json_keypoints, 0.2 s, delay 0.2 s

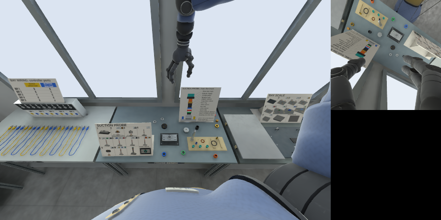R 727 -202 566, 0 0 -100, -30 96 0, 100, tips 0 -67 177, 15 56 178, -15 56 178. Base. Head -9 48. Camera 136 -19 945, 66 -10 -75, -16 -99 0
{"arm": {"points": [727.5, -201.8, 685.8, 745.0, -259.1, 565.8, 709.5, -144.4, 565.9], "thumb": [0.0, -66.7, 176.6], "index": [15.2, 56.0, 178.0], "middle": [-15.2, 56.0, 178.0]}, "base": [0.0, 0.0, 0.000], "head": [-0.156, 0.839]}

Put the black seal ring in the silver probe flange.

{"arm": {"points": [688.9, -250.9, 601.7, 708.4, -289.7, 481.5, 668.5, -211.5, 481.9], "thumb": [0.0, -51.1, 176.7], "index": [15.2, 35.3, 161.3], "middle": [-15.2, 35.3, 161.3]}}
